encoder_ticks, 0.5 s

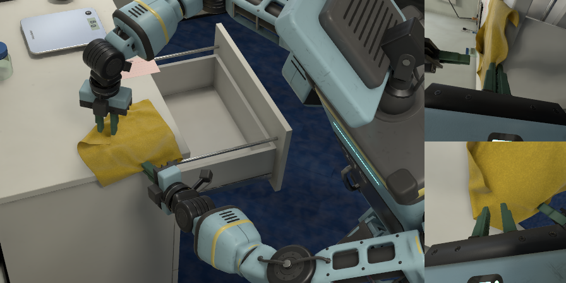R joints -46 118 57 87 99 -73 -34, 526 -457 877, 1 0 -100, -82 57 -1, 22. L joints 84 -18 -98 52 -130 -4 -78, 459 -353 819, 21 -95 -21, -4 20 -98, 2. Torso joints 401. Camera 813 730 2064, -30 -64 -71, -93 37 6
1528,3386,2701,3039,3173,1217,1662,22,3006,1845,931,2643,570,1998,1164,2,401

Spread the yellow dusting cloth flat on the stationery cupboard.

1481,3404,2682,3017,3170,1278,1716,22,3006,1845,932,2643,570,1999,1163,0,401
